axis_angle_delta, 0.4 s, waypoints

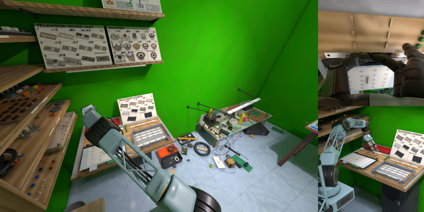R 883 366 81, -1 -12 -99, 0 -99 12, 6, tips 0 -16 158, 30 94 176, 0 13 160, -30 95 176. Base. Camera 22 168 838, 77 -34 -54, -40 -91 0

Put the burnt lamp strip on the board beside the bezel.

position: 0.8 1.6 -3.0; rotation: 0.87 -0.49 0.07 0.6; gripper: 0.0; thumb: 0.0 0.7 -0.4; index: 0.0 0.0 0.0; middle: 0.0 -1.1 -0.6; ring: 0.0 0.0 0.0
base: 0.0 0.0 0.0
